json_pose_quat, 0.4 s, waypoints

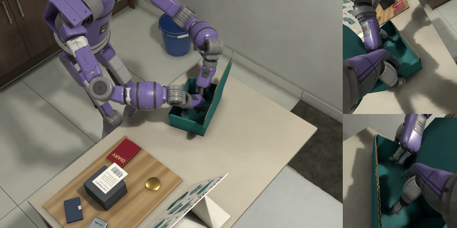R 580 -39 813, 2 1 -100, 36 93 2, 70, tips 15 -13 122, 15 101 125, 6 43 74, -10 40 66. L 542 82 833, -6 21 -98, -22 95 22, 17, tips 15 -30 123, 23 -62 124, 6 -63 124, -10 -44 57. Base. Camera 1220 -1008 2246, -39 49 -78, 80 60 -3
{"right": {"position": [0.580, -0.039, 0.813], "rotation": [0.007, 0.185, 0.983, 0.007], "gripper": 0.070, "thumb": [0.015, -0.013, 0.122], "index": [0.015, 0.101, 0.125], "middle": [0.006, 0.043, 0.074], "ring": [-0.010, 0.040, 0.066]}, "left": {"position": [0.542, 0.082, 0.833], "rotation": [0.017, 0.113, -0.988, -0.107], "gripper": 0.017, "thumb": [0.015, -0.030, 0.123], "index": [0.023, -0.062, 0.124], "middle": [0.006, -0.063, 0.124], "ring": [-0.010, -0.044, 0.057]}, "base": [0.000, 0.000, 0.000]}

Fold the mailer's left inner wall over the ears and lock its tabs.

{"right": {"position": [0.575, -0.042, 0.796], "rotation": [0.001, 0.182, 0.983, 0.001], "gripper": 0.056, "thumb": [0.016, -0.006, 0.124], "index": [0.017, 0.089, 0.128], "middle": [0.006, 0.044, 0.074]}, "left": {"position": [0.542, 0.082, 0.824], "rotation": [0.024, 0.119, -0.982, -0.143], "gripper": 0.016, "thumb": [0.015, -0.032, 0.123], "index": [0.023, -0.063, 0.124], "ring": [-0.010, -0.044, 0.059]}}
